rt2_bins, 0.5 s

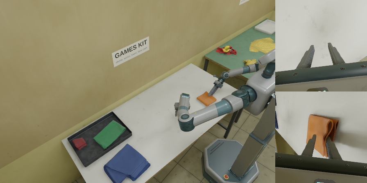R 487 -83 43, 2 71 -70, -2 -70 -71, 36. L 456 415 134, 14 0 -99, -56 -83 -8, 50. Base. Camera -327 1373 1625, 60 -40 -70, -60 -80 -6

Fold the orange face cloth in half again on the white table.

0 128 126 136 128 128 128 183 128 128 128 128 128 128 156 128 128 128
